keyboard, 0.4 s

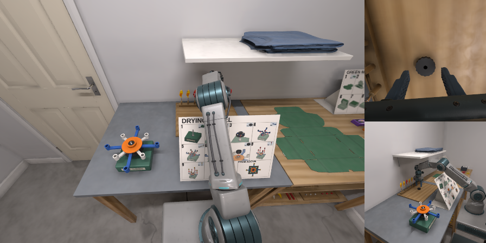R 185 554 702, 1 100 1, 3 1 -100, 58. Base. Camera 616, 0 69 72, 100 0 0

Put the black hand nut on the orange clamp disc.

> d1 f9 s1
